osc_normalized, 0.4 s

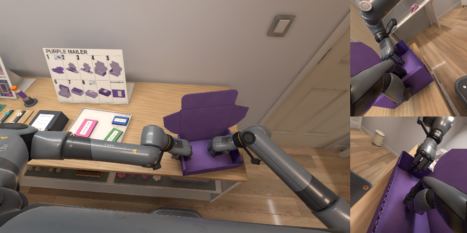R 405 -159 839, 1 5 -100, 7 100 5, 0, tips 15 46 122, 24 52 125, 6 51 125, -13 52 121. L 365 -4 863, 1 -1 -100, -22 98 -1, 3, tips 16 -37 122, 24 -56 123, 6 -56 124, -13 -57 120. Base. Camera 119 8 1504, 59 4 -80, 8 -100 0

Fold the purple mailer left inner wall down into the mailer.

[0.001, 0.003, 0.106, 0.000, 0.000, 0.000, 1.00, 0.000, 0.011, -0.006, 0.000, -0.012, -0.007, 0.000, -0.007, -0.006, 0.000, 0.000, 0.000, 0.000, -0.004, 0.025, 0.000, 0.000, 0.000, 1.00, 0.000, 0.000, 0.000, 0.000, 0.000, 0.000, 0.000, 0.000, 0.000, 0.000, 0.000, 0.000, 0.000, 0.000, 0.000]
